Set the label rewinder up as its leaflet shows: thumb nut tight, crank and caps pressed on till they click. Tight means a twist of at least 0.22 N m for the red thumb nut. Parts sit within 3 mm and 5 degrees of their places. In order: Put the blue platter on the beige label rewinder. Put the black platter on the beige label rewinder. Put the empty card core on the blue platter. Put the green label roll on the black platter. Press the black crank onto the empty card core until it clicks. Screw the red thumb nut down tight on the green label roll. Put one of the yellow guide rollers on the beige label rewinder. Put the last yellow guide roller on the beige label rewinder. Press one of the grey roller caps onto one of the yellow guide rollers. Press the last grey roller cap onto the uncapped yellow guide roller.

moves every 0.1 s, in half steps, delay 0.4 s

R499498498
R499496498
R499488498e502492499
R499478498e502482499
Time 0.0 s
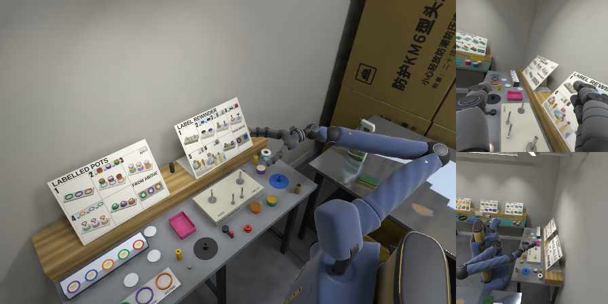C541 R537703493406508468467479592152t500408677i515590678m485590678e722699475

R498470496e502472499
R498462496e502466499
R499452498e502462499
R499448498e502462499
R499448498e502462499
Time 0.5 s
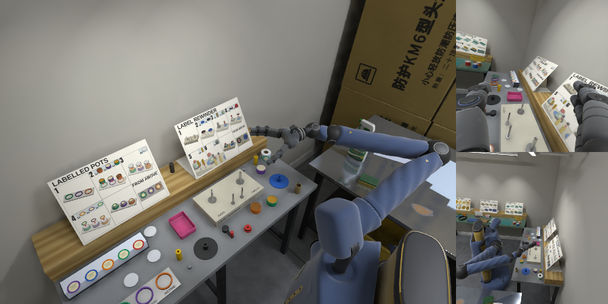C541 R537700493406508468467479592152t500408677i515590678m485590678e722697475

R499454498e502462499
R499458498e502464499
R499462498e502466499
R499462498e502466499
